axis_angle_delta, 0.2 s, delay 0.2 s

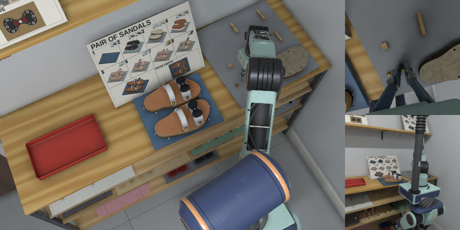R 466 -276 37, 0 0 -100, -3 -100 0, 12. Base. Camera -124 277 1428, 38 -13 -92, -44 -90 -5

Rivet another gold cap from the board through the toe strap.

position: -0.1 0.1 0.3; rotation: 0.48 0.87 0.13 0.1; gripper: 0.7
